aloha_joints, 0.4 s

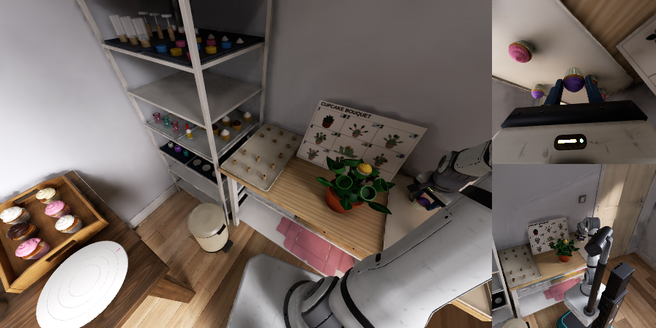R joints 33 24 108 -18 31 40, 518 -338 99, 17 -30 -94, 86 51 -1, 43. Torso joints 391. Base. Camera -2 177 641, 64 23 -74, 34 -94 0
[0.573, 0.427, 1.878, -0.310, 0.546, 0.701, 0.39, 0.391, 0.000, 0.000, 0.000]

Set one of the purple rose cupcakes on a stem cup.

[0.372, 0.351, 1.753, -0.352, 0.924, 0.771, 0.30, 0.390, 0.000, 0.000, 0.000]
